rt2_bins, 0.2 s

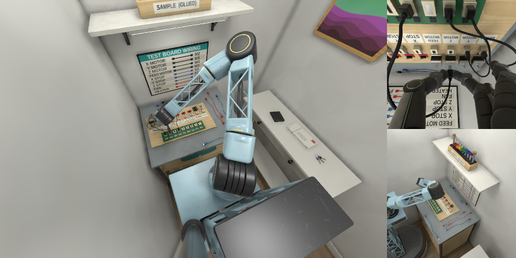R 637 162 134, 63 1 -78, 3 100 4, 9, tips 0 -20 176, 30 94 176, 0 12 177, -30 94 176. Base. Camera 5 178 900, 50 -20 -84, -37 -93 0

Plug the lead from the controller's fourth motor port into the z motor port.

0 134 129 108 128 128 128 255 128 129 128 128 128 128 128 128 128 128 128 128 128 128 128
